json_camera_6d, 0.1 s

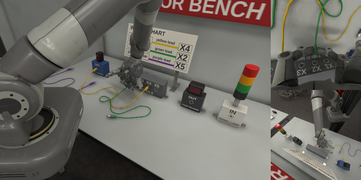R -44 -19 958, -24 72 65, -80 -53 28, 7, tips 0 -18 157, 30 124 157, 0 12 159, -30 125 157. Base. Camera 568, 3 -83 -56
{"arm": {"position": [-0.044, -0.019, 0.958], "rotation": [-0.547, 0.455, -0.703, -0.802, -0.525, 0.284], "gripper": 0.007, "thumb": [0.000, -0.018, 0.157], "index": [0.030, 0.124, 0.157], "middle": [0.000, 0.012, 0.159], "ring": [-0.030, 0.125, 0.157]}, "base": [0.000, 0.000, 0.000]}

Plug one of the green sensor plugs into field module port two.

{"arm": {"position": [-0.038, -0.025, 0.966], "rotation": [-0.540, 0.458, -0.707, -0.807, -0.521, 0.278], "gripper": 0.000, "thumb": [0.000, -0.004, 0.149], "index": [0.030, 0.124, 0.157], "middle": [0.000, -0.008, 0.146], "ring": [-0.030, 0.125, 0.156]}, "base": [0.000, 0.000, 0.000]}
